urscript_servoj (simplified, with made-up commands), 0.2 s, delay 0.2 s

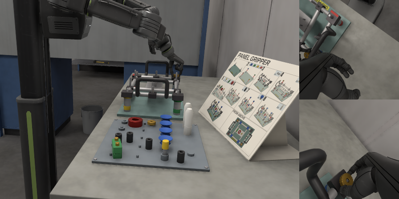R joints 74 -2 -98 73 39 -69 82, 546 130 100, 0 1 -100, 99 13 0, 12, tips 11 23 104, 13 58 105, 5 38 53, -9 36 47, -18 35 43. L joints 117 66 -129 118 80 -70 -54, 451 348 203, 29 66 -69, 9 70 71, 32, tips 12 -17 104, 20 -61 106, 5 -62 105, -8 -34 55, -18 -33 50. Torso joints 831. Base. Camera 280 -1235 364, 10 96 -28, 100 -9 5
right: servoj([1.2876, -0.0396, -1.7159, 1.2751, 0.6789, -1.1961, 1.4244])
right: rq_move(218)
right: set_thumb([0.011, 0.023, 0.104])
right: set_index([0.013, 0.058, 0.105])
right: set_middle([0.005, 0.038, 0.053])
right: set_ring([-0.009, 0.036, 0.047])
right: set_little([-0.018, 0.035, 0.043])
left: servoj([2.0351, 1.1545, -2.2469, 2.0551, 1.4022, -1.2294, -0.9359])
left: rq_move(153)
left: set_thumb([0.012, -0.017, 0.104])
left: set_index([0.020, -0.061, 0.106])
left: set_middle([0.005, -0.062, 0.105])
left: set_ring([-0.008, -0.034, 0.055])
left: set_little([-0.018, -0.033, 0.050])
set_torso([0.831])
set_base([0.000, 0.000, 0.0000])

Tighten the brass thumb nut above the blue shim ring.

right: servoj([1.2961, -0.2064, -1.7443, 1.0753, 0.7302, -1.4368, 1.7677])
right: rq_move(255)
right: set_thumb([0.021, 0.063, 0.081])
right: set_index([0.021, 0.019, 0.083])
left: servoj([2.0341, 1.1523, -2.2467, 2.0537, 1.4025, -1.2287, -0.9354])
